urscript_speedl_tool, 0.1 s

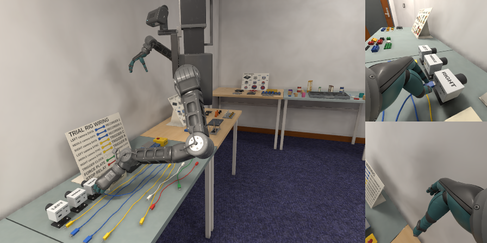R -326 131 1664, 0 100 0, -100 0 3, 96, tips 15 -12 123, 21 106 124, 4 106 125, -13 107 122. L -424 621 913, -50 82 27, 46 -1 89, 3, tips 16 -33 124, 16 -58 125, 7 -45 63, -10 -43 56. Base. Camera 681, -1 30 95, 100 4 0

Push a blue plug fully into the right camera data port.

speedl(in_tool([0.000, 0.000, 0.000, 0.00, 0.00, 0.00]), a=5) # right
rq_move(0) # right
set_thumb([0.000, 0.000, 0.000]) # right
set_index([0.000, 0.000, 0.000]) # right
set_middle([0.000, 0.000, 0.000]) # right
set_ring([0.000, 0.000, 0.000]) # right
speedl(in_tool([0.007, -0.002, 0.003, 0.00, 0.00, 0.00]), a=5) # left
rq_move(255) # left
set_thumb([-0.013, -0.009, -0.010]) # left
set_index([0.000, 0.000, 0.000]) # left
set_middle([0.000, 0.000, 0.000]) # left
set_ring([0.000, 0.000, 0.000]) # left
set_base([0.000, 0.000, 0.00])
